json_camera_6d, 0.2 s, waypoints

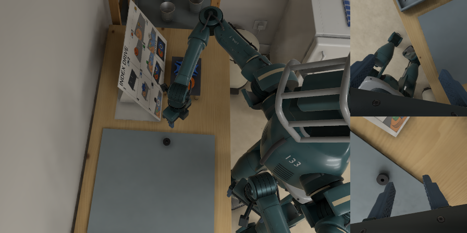R 5 13 1521, -2 45 89, 66 -66 35, 48. L 216 273 1184, -2 45 89, -76 -58 28, 110. Base. Camera 1460, 3 -46 -89
{"right": {"position": [0.005, 0.013, 1.521], "rotation": [-0.748, -0.599, 0.286, 0.663, -0.660, 0.352], "gripper": 0.048}, "left": {"position": [0.216, 0.273, 1.184], "rotation": [-0.644, 0.674, -0.362, -0.764, -0.583, 0.276], "gripper": 0.110}, "base": [0.000, 0.000, 0.000]}

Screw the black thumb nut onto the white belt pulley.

{"right": {"position": [-0.010, 0.040, 1.519], "rotation": [-0.836, -0.497, 0.232, 0.548, -0.737, 0.395], "gripper": 0.048}, "left": {"position": [0.216, 0.273, 1.184], "rotation": [-0.644, 0.674, -0.362, -0.764, -0.583, 0.276], "gripper": 0.110}, "base": [0.000, 0.000, 0.000]}
